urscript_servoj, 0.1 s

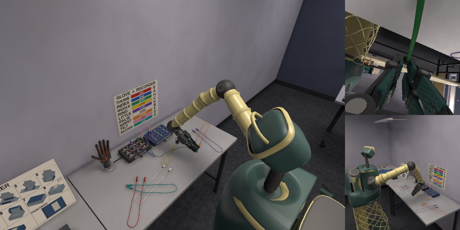R joints 119 21 20 93 -33 -96 11, 605 -304 125, -83 -22 -52, 25 -97 0, 11. Torso joints 655. Base. Camera -9 565 1152, 58 -58 -58, -70 -72 3
servoj([2.0721, 0.3732, 0.3466, 1.6183, -0.5792, -1.6673, 0.1945])
rq_move(231)
set_torso([0.655])
set_base([0.000, 0.000, 0.0000])

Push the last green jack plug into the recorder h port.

servoj([2.1399, 0.3878, 0.3669, 1.5857, -0.5860, -1.6407, 0.1794])
rq_move(243)
set_torso([0.654])
set_base([0.000, 0.000, -0.0004])
